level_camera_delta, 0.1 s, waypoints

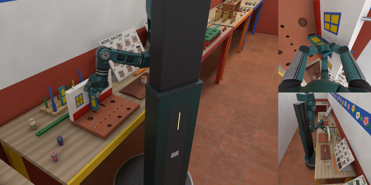R -237 617 993, -44 82 37, -32 -53 79, 4, tips 0 -7 149, 6 3 150, -15 9 153. Base. Camera 774, 0 53 85, 100 0 0

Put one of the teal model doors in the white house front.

R498509502501501501499t500512493i483490487m525485483 B500500499
